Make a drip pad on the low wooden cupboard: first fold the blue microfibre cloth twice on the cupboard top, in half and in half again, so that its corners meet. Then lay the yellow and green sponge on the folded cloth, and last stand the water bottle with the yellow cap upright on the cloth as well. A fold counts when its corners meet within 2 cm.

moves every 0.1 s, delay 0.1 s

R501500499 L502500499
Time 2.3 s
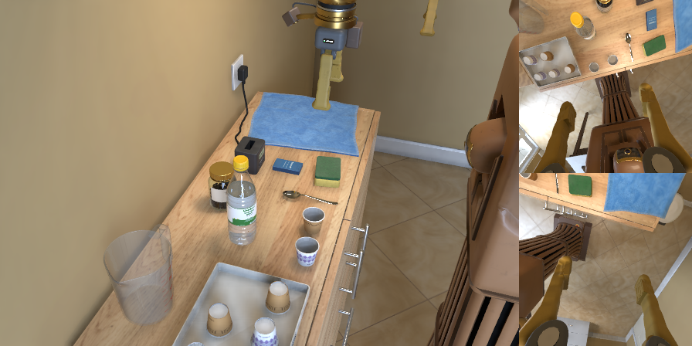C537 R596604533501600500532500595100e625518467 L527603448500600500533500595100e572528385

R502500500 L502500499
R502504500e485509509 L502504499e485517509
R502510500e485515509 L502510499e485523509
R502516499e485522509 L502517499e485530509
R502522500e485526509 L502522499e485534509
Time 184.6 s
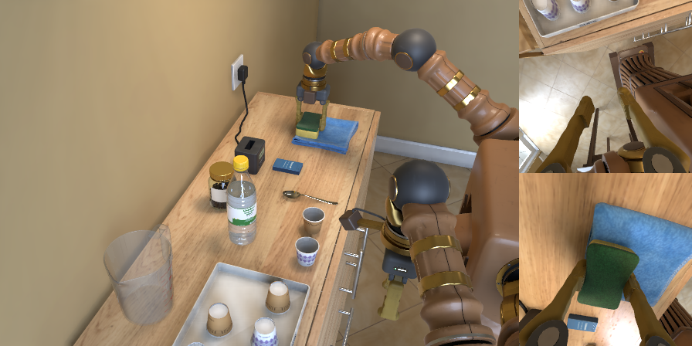C537 R534688559501600501594500467053e586606506 L546651371500600500533500594040e558622300

R502500499
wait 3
R502499498500500500508
hold
hold
R502499499
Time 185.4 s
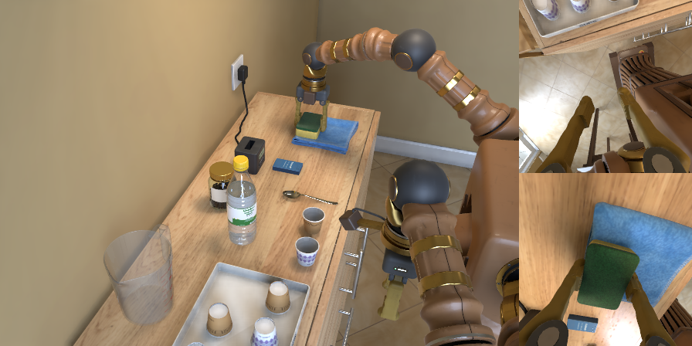C537 R534688559501600501594499467062e586606506 L546651371500600500533500594040e558622300

R502499499500500501510
hold
hold
R502499499500500500500
R502499499500500500507
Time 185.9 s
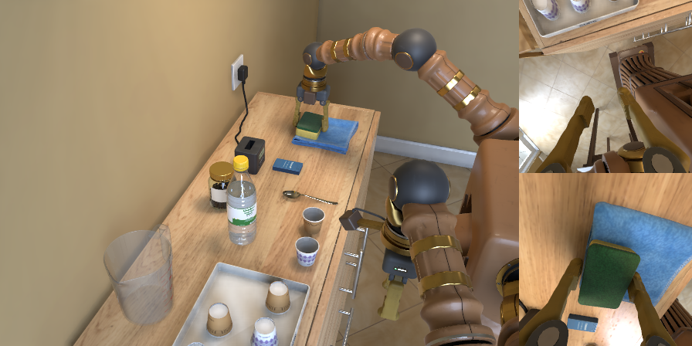C537 R534688559500600500594500467072e586605506 L546651371500600500533500594040e558622300

hold
hold
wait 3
R502497499500500500504
R502493499
R503486499
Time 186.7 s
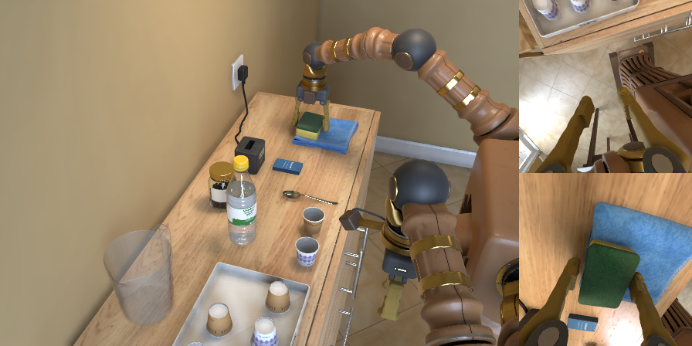C537 R534687559501600500594500467083e586605506 L546651371500600500533500594040e558622300

R503481498
R502477497
R502475496
R502475496
R503475496500500500504
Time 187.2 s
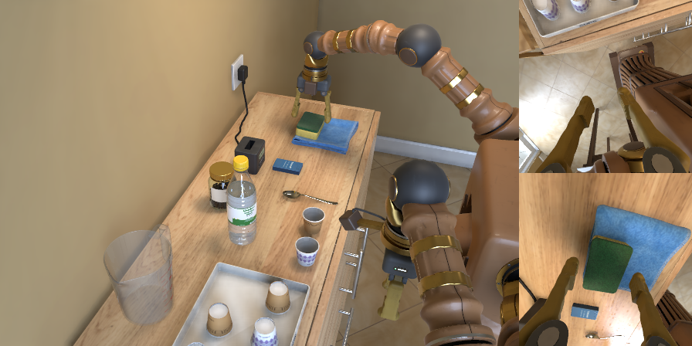C537 R534677558500600500594500467083e588602504 L546651371500600500533500594040e558622300

R502477493499501501500
R502480489498502502500
R501480481496503504500
R500481473494505505500
R499479465492506507500
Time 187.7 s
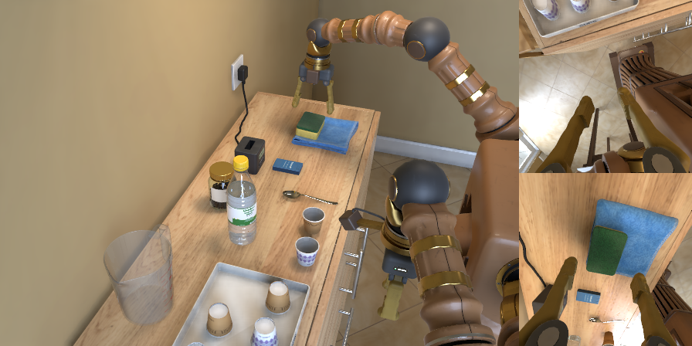C537 R534670553496600497593502463087e592597501 L546651371500600500533500594040e558622300

R498479459491508508504
R497479454489509510500
R495480450488510511506
R494482449487510512500
R494484448486510512500
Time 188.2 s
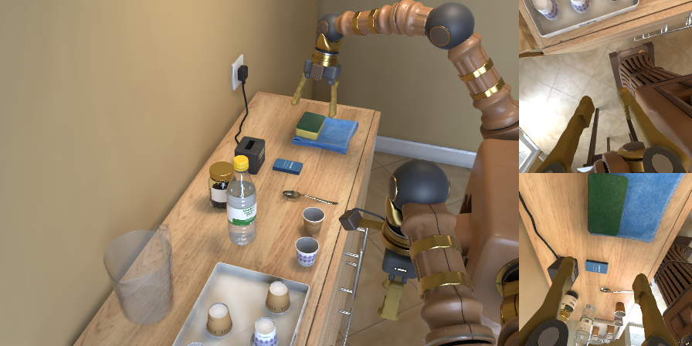C537 R531661532479596481585509449093e601586493 L546651371500600500533500594040e558622301

R494486449486510512500
R494488449487510512500
R492490452488510511500
R490492455488509511506e501498493
R489494458489508510500
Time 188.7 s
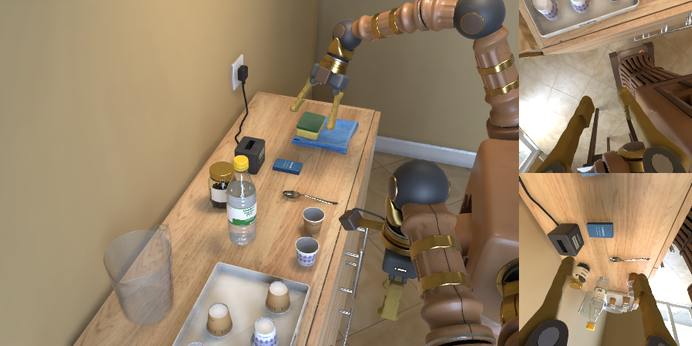C537 R527657511459586469575512435098e610579486 L546651371500600500533500594040e558622301

R488497458489507510503
R485499457489507510500
R483500455489508511500
R482501455488509511500
R483501454488509512500
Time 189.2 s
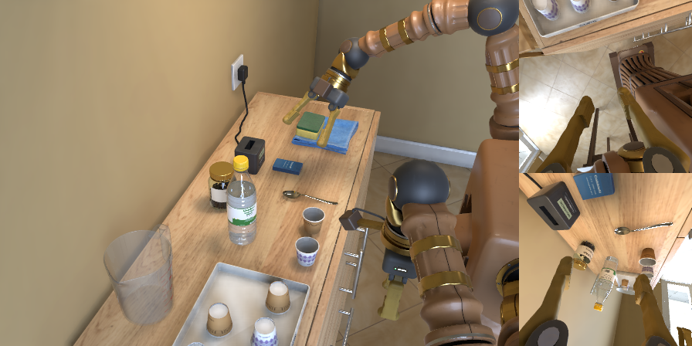C537 R519657492443573462565512425097e615577485 L546651371500600500533500594040e558622300

R482501455488510511500
R480501456488510511500e485511521
R479501458488509511500e481514527
R480502460488509511500e478518531
R483502462489508509500e474518522
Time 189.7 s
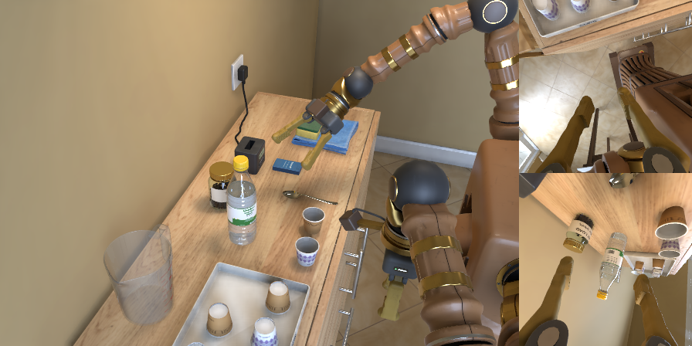C537 R511657475428557460553508416097e615579493 L546651371500600500533500594040e558622300

R485502465490508508500e469514499
R486502468491507508500e467510478
R487502472493507507500e466509469
R489502478494506506500
R491501483495504505500
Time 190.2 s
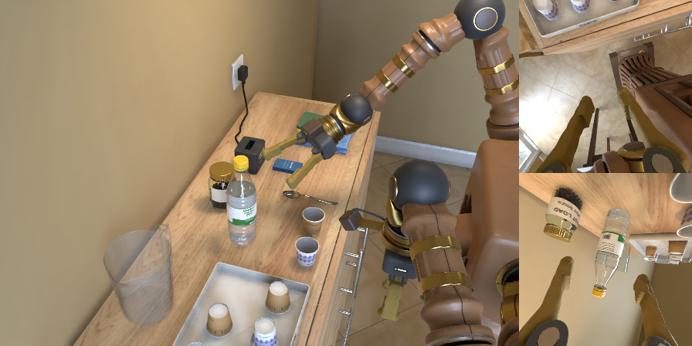C537 R504658462419544462544502410097e607580484 L546651371500600500533500594040e558622300

R495501490
hold
R501499498
hold
hold
hold
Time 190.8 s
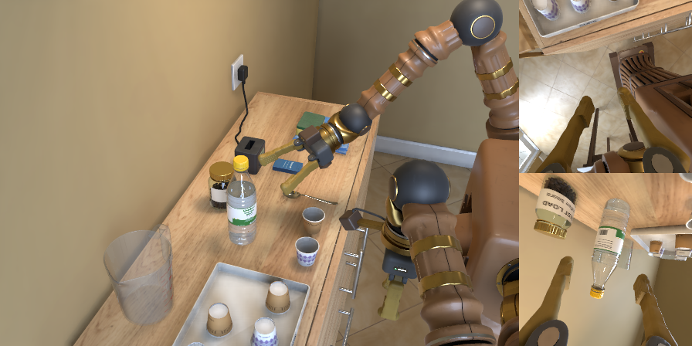C537 R502659460417541462542501409097e605581481 L546651371500600500533500594040e558622300

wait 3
R499501497
R496503495500500500503
R493506492
R490507491
R488508490
R487508490
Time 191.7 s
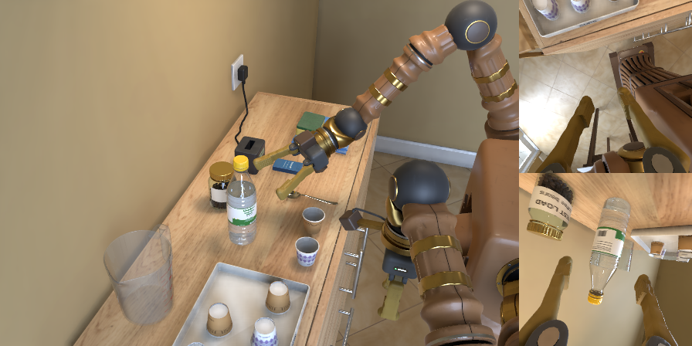C537 R498662457417541462542501409100e601583478 L546651371500600500533500594040e558622300

R487509489
R487509489
R486509490
R484510490
R484510491
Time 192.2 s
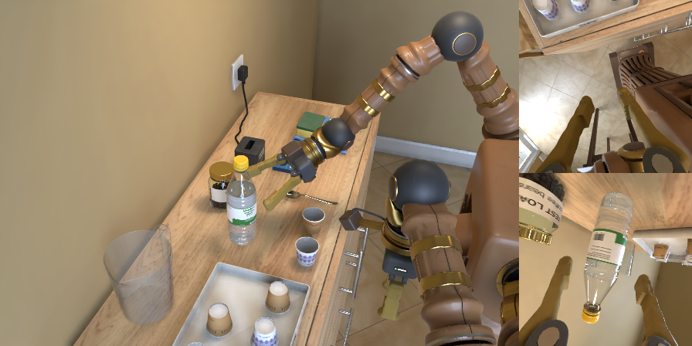C537 R492665454417542462542501409100e594588475 L546651371500600500533500594040e558622300

R484509490
R486507491
R487506492
R490504494
R494503496
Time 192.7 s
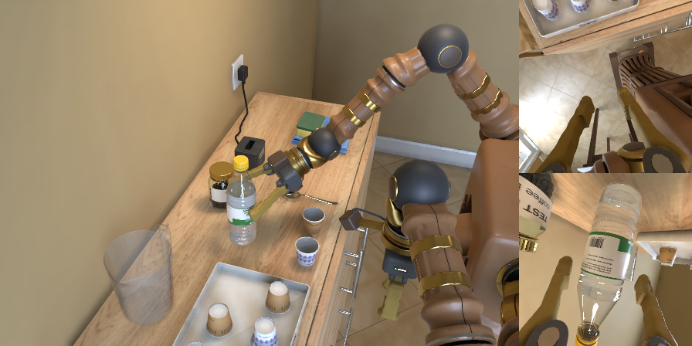C537 R484669451417541462542500409100e588592473 L546651371500600500533500594040e558622300

R498501497
hold
hold
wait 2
R502499499500500500487
hold
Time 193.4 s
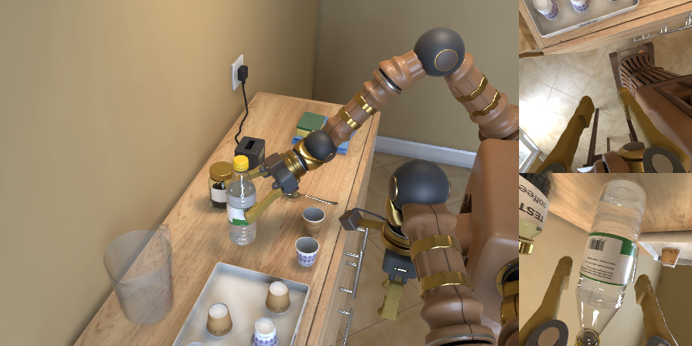C537 R483669450417541462542501409100e588593473 L546651371500600500533500594040e558622300

hold
hold
R502499498500500500486
hold
hold
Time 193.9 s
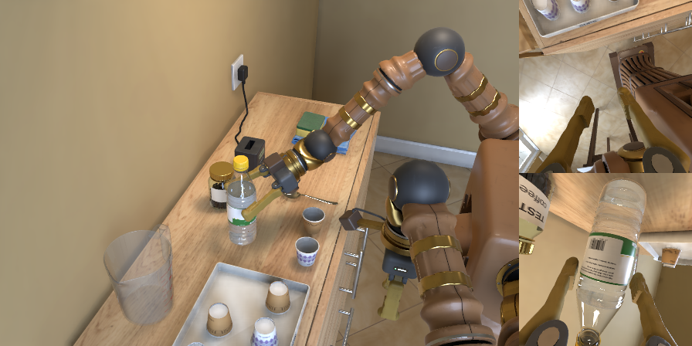C537 R483669450417542462542501409073e588593473 L546651371500600500533500594040e558622300

hold
R503500499500500501495
hold
R503500498
hold
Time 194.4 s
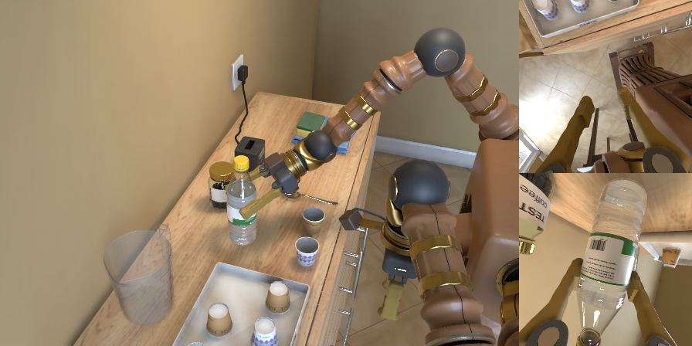C537 R483669450417541463541501409068e588593472 L546651371500600500533500594040e558622300

R502499498
R502499498500500500495
hold
hold
R502499498499499500490
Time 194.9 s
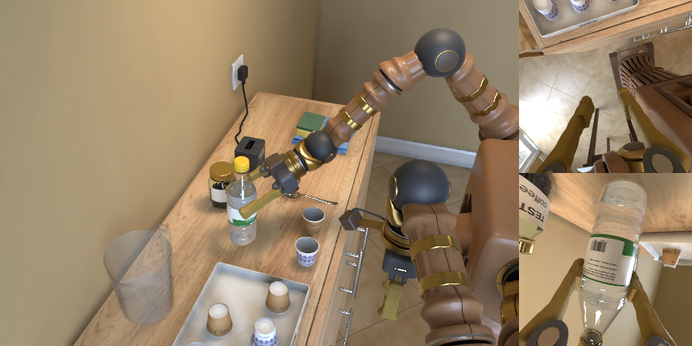C537 R483669450417541463541501409063e588593472 L546651371500600500533500594040e558622300

hold
hold
R502499498500500500500
hold
R502499498500500500492
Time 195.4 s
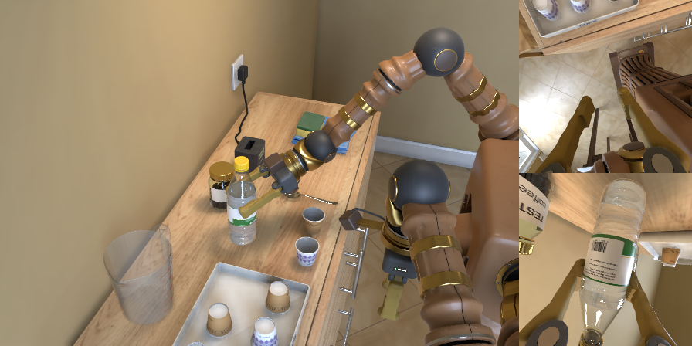C537 R483669450417541462542501409059e588593473 L546651371500600500533500594040e558622300

hold
hold
R503497499500500500504
R503494499
R502490499
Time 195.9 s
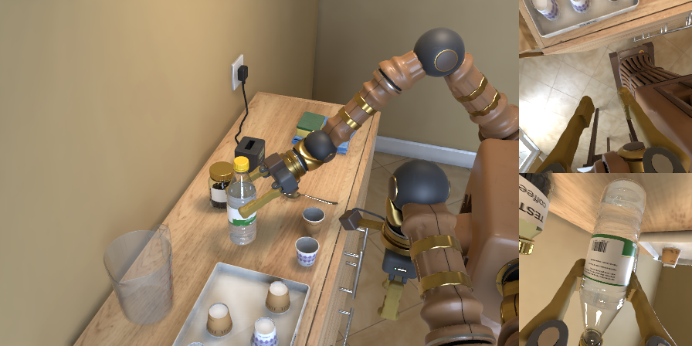C537 R483669450417541462542501409059e588593473 L546651371500600500533500594040e558622300

R502486499 L502499499
R502484499
R504482500
R505482501 L502499500
R507482503
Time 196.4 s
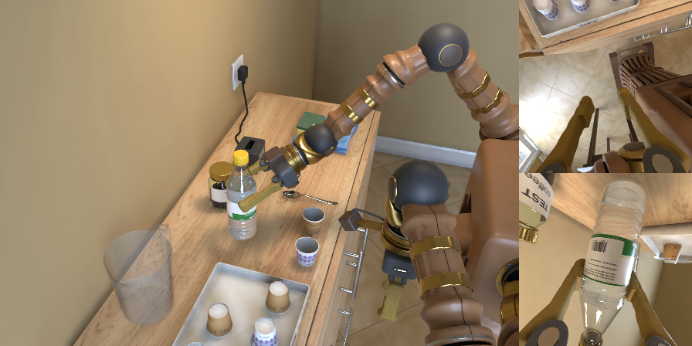C537 R484663451417541463541501409059e591590475 L546651371500600500533500594040e558622300

R510482506
R512481510
R515480513500501500500
R516481515
R517484517500501500500
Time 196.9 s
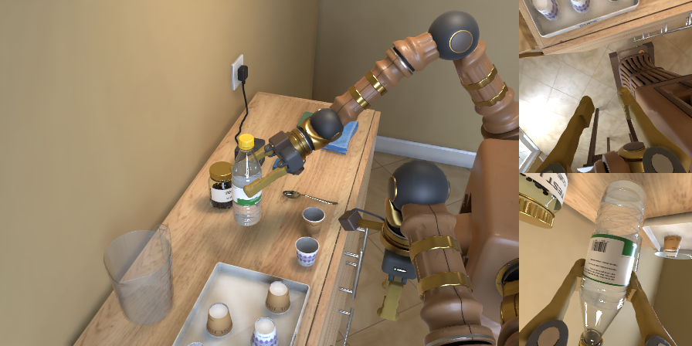C537 R488656456417541463541501409059e598586480 L546651371500600500533500594040e558622300

R518488519500501500500
R519490522500502500500
R520492524500502500500
R522493529500503501500
R525496533500503500500
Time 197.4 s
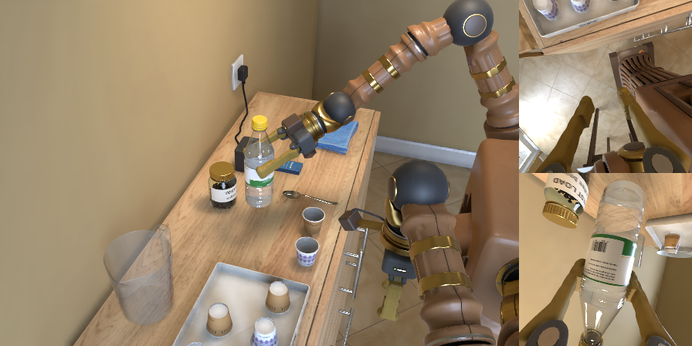C537 R494652465416541465538501408059e606582487 L546651371500600500533500594040e558622300

R528496539500504500500
R530497543500504500500
R532497547500504500500
R534497549500504500500
R534497549500505500500
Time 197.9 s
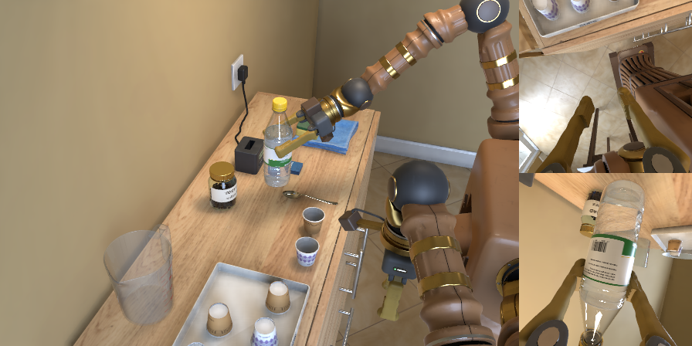C537 R506651483414541471533501405059e618580500 L546651371500600500533500594040e558622300

R534497548500505500500
R531498546500505500500
R529499544500504500500e519514534
R528499543500504500500e517516532
R528500543500504500500e518516530
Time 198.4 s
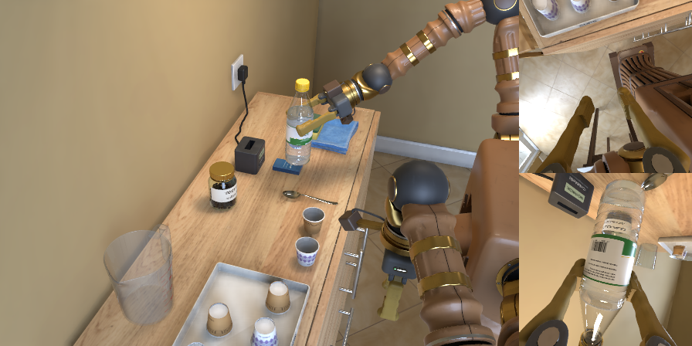C537 R520650506412541477526500403059e634582513 L546651371500600500533500594040e558622300

R528500543500505500500e512511520
R529501543500505500500e496497494
R529500541501505500500e481487474
R529496540501505501500e476485470
R528491539502505502500e478490476
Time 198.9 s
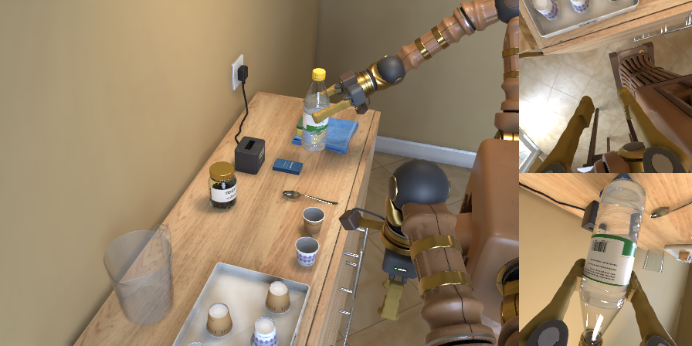C537 R530653522411542481520499402059e638581511 L546651371500600500533500594040e558622300

R527490539501504502500e477494483
R525490536501504502500e474497487
R522492533501503501500e469499489
R519497528501503500500e466502493
R516498524e466504496
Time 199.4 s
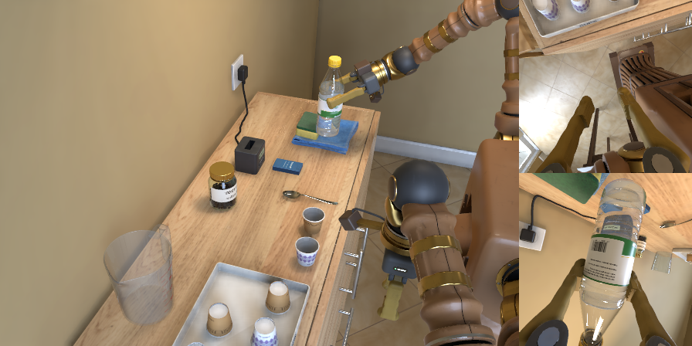C537 R541651538410541487514500401059e633578503 L546651371500600500533500594040e558622300

R514499520501502500500e467506498
R513501518e468508501
R511504516e470509505
R510506514500501500500e473510508
R508507510e475510509
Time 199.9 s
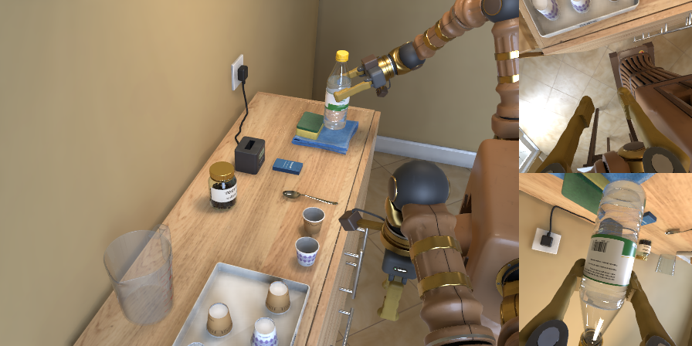C537 R546652546409541489512500401059e626579502 L546651371500600500533500594040e558622300

R506507507e476510508
R504507504e479510509
R503508503
R503509502
R503508501
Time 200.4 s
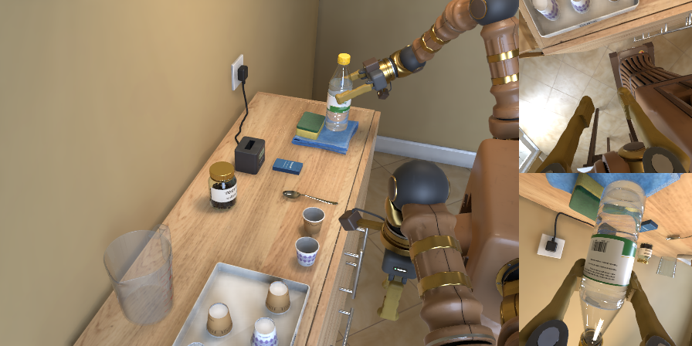C537 R547656549409541489512500401059e622580504 L546651371500600500533500594040e558622300

R502507500
R502506500
hold
hold
hold
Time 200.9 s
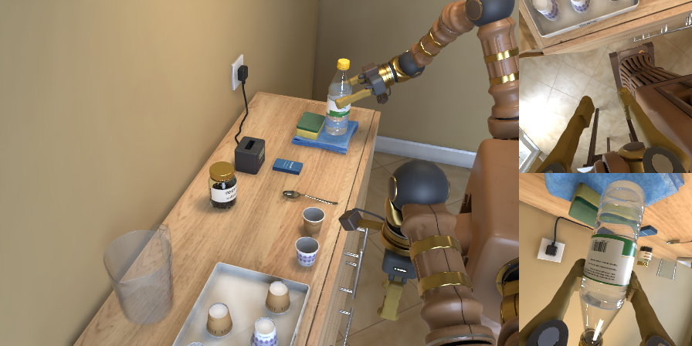C537 R547660549409541489512500401059e622582506 L546651371500600500533500594040e558622300

hold
R502500500
R502501500
R502503500499500500500
R501504500
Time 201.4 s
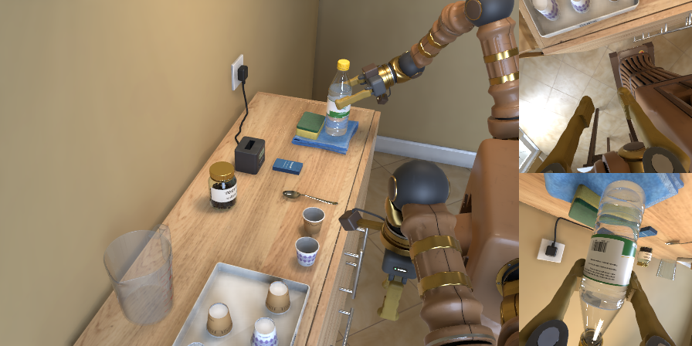C537 R547660550409541489512500401059e621582507 L546651371500600500533500594040e558622300

R501504500
R502504500
R502504499
R502504499
R502504499
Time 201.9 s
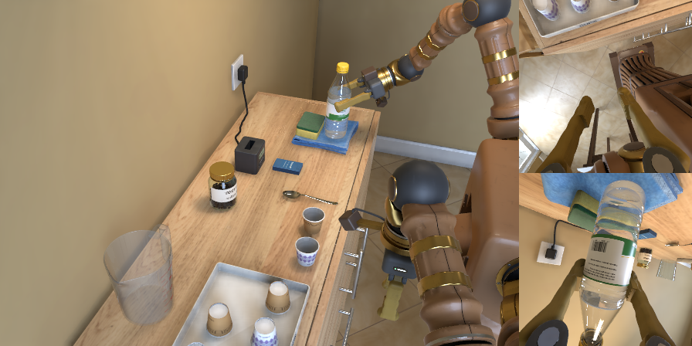C537 R547663550409541489512499401059e621583509 L546651371500600500533500594040e558622300

R502503499
R502502499
R502501500
R502501500
hold
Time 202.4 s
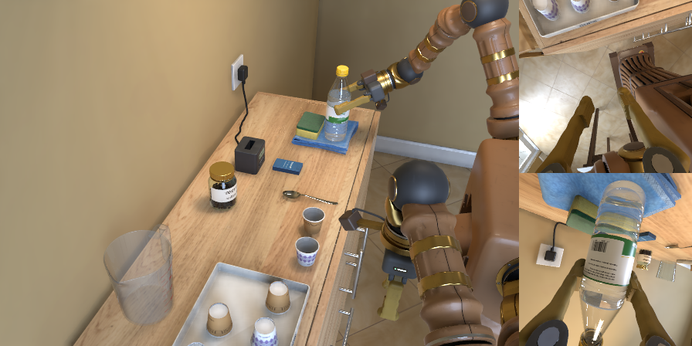C537 R547665550409541489512499401059e621584510 L546651371500600500533500594040e558622300

R502500499
hold
hold
hold
hold
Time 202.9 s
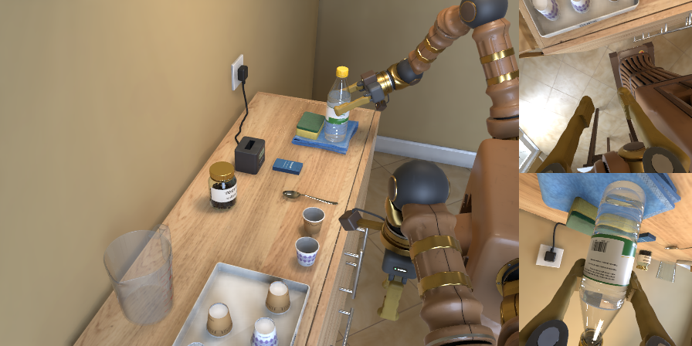C537 R547665550409541489512499401059e620584510 L546651371500600500533500594040e558622300

R502500499
R502501499
hold
hold
hold
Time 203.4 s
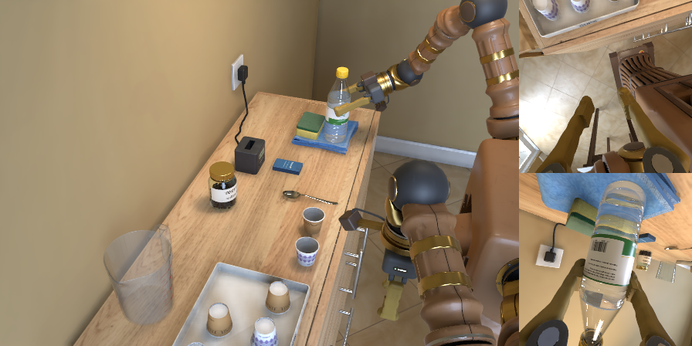C537 R547666550409541489512500401059e620584510 L546651371500600500533500594040e558622300

hold
hold
R502500500
hold
hold
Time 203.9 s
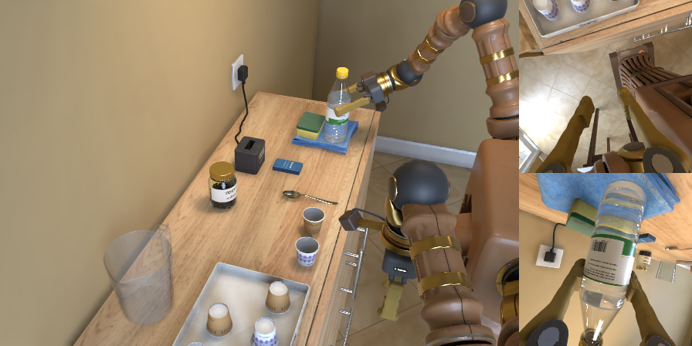C537 R547666550409541489512500401059e620584510 L546651371500600500533500594040e558622300

R502500499
R502500499
hold
hold
R502501499499500500509
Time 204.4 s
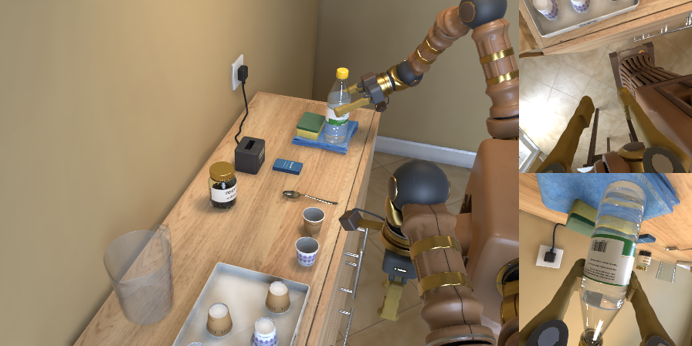C537 R547666550409540489512500401059e620584511 L546651371500600500533500594040e558622300

hold
R502500499500500500514
R501500499500500500503
R501499500
R501499500500500500496
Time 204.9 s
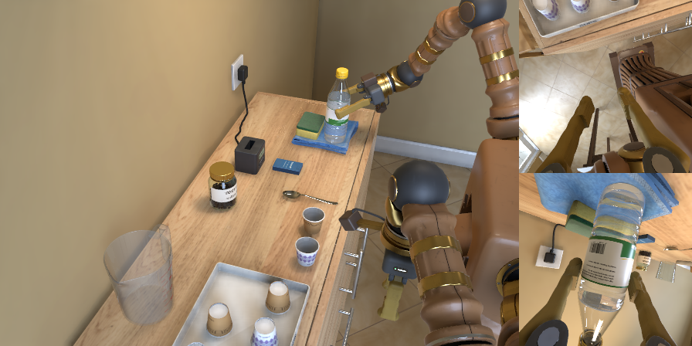C537 R547666549409540489512499401063e620585511 L546651371500600500533500594040e558622300

hold
hold
hold
hold
R502499500500500500508
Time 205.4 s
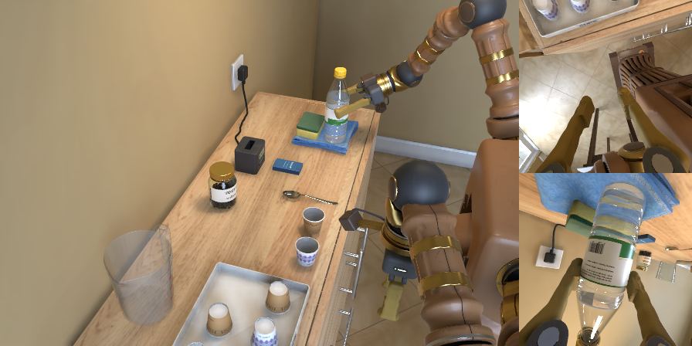C537 R547666549409540489512499401069e620585511 L546651371500600500533500594040e558622300

hold
hold
hold
R501499499500500500512
hold
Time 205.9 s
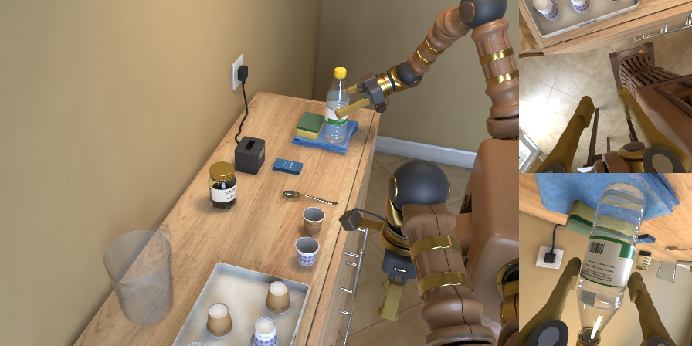C537 R547666550409540489512499401087e620585511 L546651371500600500533500594040e558622300

hold
R502499500
R502499500500500500512
hold
hold
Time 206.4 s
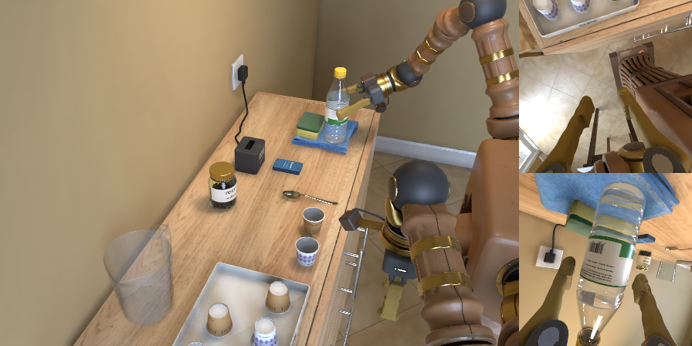C537 R547666550409540489512499401100e620585511 L546651371500600500533500594040e558622300

hold
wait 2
R503499500
R505498500e488506502
R508497500
R511496501
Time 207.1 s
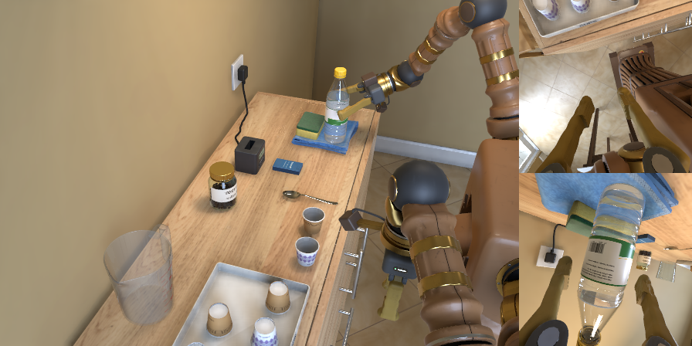C537 R548666550409540489512499401100e620584511 L546651371500600500533500594040e558622300

R512494501
R514493501
R515492501e493502499
R516492501e488502497
R517492502e484503495
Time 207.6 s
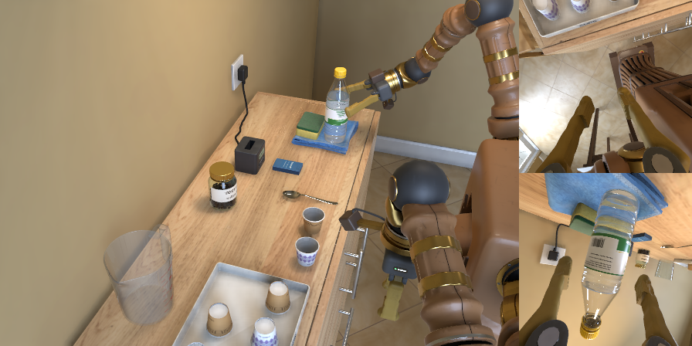C537 R554663550409540489511499401100e622583509 L546651371500600500533500594040e558622300

R519492502e486503496
R520491502e485503496
R522491502e484503495
R522490501e486503496
R523489502e486503496
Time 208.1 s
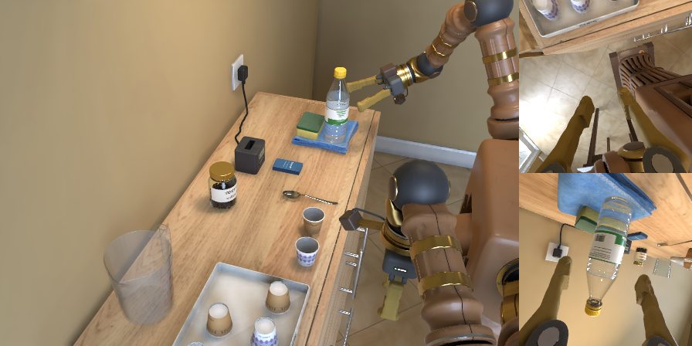C537 R563659551409540489511499401100e620582505 L546651371500600500533500594040e558622300

R522487503e485504496
R522487503e486504497
R521487504500500499500e484504497
R522486505501500498500e482505496
R523485506501500496500e484504495
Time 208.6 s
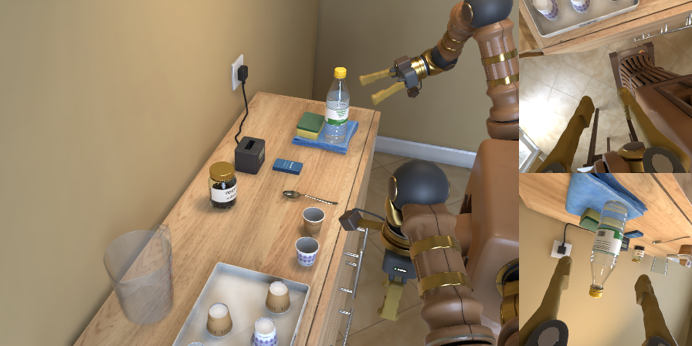C537 R572654553410542489511499401100e618581502 L546651371500600500533500594040e558622300

R523485506501500495500e489502494
R522483507501500493500
R522483508502500492500
R522483508502500491500
R521484507502500491500
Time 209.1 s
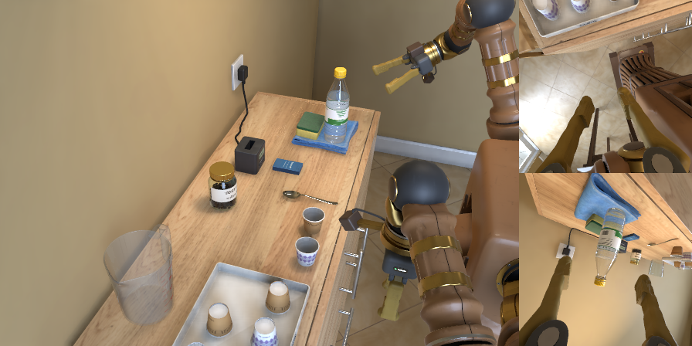C537 R580648556414551490511500401100e618579498 L546651371500600500533500594040e558622300

R519484506501500491500
R517485506501500491500
R514487505501500493500
R511490504501500494500
R507494502
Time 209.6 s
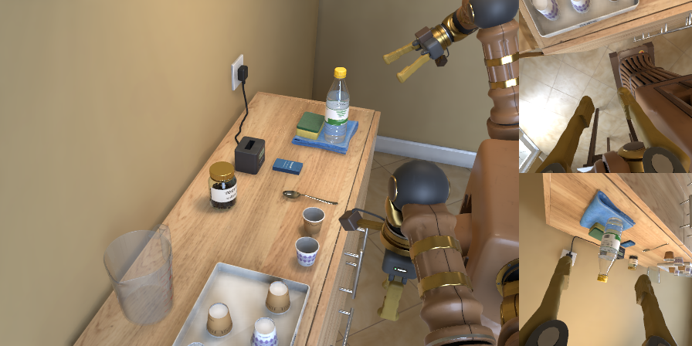C537 R587642559421561491511500401100e618578495 L546651371500600500533500594040e558622300

hold
hold
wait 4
R501500501
hold
hold
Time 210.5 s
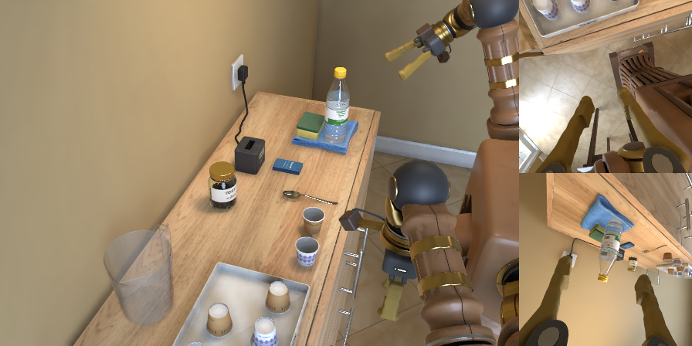C537 R587642559422562491511500401100e618578495 L546651371500600500533500594040e558622300

R502499500
hold
hold
hold
hold
